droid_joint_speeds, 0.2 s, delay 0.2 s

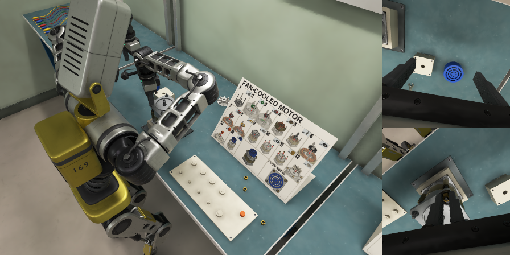R joints 109 -5 -90 96 -72 86 -59, 297 111 178, 0 1 -100, 35 94 1, 12. L joints 126 75 -105 115 108 -104 41, 352 334 226, 0 -1 -100, 0 100 -1, 110. Torso joints 429. Base. Camera -79 -614 863, 43 53 -73, 77 -64 0

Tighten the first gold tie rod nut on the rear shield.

[0.20, 0.00, -0.16, 0.03, 0.18, -0.20, 2.03, 1.00, 0.00, 0.00, 0.00, 0.01, 0.00, 0.00, 0.01, 0.00, 0.000, 0.000, 0.000, 0.00]
